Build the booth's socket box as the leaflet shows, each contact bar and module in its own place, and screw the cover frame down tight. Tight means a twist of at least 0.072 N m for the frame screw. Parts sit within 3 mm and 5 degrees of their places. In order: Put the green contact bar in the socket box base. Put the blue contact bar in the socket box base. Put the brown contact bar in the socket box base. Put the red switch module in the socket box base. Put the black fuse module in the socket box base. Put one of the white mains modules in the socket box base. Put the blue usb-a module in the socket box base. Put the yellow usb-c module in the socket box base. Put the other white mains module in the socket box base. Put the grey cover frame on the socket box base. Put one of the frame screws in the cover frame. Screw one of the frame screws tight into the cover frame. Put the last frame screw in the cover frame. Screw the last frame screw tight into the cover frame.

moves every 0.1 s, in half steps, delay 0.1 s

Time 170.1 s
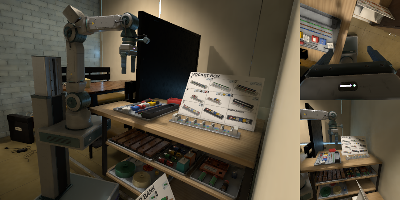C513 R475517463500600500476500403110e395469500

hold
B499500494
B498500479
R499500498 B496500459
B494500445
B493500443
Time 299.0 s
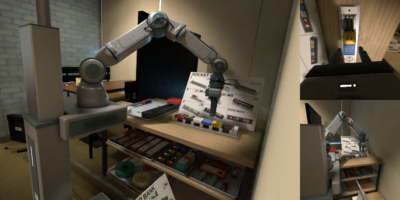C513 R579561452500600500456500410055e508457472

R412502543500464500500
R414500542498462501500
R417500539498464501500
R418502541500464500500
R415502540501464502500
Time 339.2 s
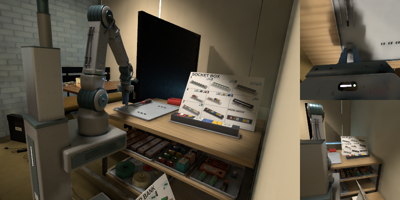C513 R463573525500600500578500437016e440454465

R502508499
R500508500
R500506500
R500506500
R500504500
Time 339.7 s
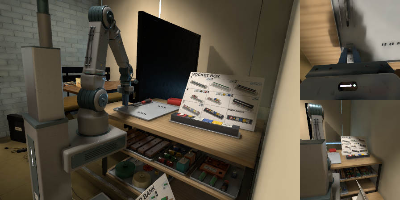C513 R463575525500600500578500437016e441454466

R500504500
R500504500
hold
R500504500
hold
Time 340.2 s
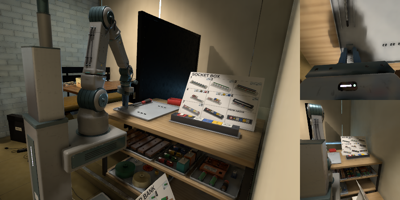C513 R463576525500600500578500437016e441455467

R500504500
R500500500
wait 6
R500498500500500500484
hold
hold
hold
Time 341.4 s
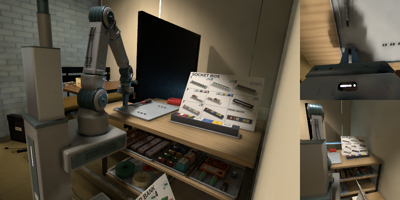C513 R463576525500600500578500437008e441455467

hold
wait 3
R502496499
R502492499
R502486499
R500482500
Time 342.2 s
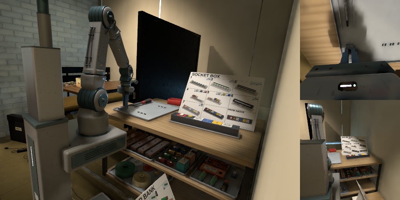C513 R463576525500600500578500437008e441454466

R500474500
R500466500
R503454498
R509446496
R529452486498498501500
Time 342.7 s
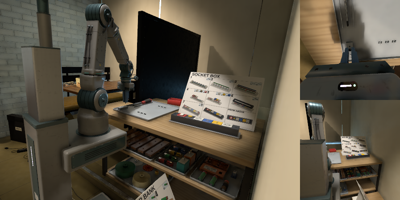C513 R463568525500600500578500437008e439454461

R550468473
R567486463500498500500
R575496457500498500500
R579500452500496500500
R580498453500496500500
